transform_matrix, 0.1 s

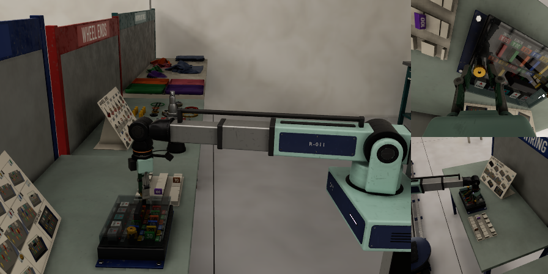R 769 -140 954, 0 0 -100, -43 91 0, 35. Base. Camera 556 1092 1578, 0 -95 -32, -100 -1 2
matrix: -0.905 -0.425 0.001 0.769 -0.425 0.905 0.002 -0.140 -0.002 0.002 -1.000 0.954; gripper: 0.035
base: 0.000 0.000 0.000

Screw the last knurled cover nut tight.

matrix: -0.792 -0.611 0.001 0.769 -0.611 0.792 0.002 -0.140 -0.002 0.002 -1.000 0.955
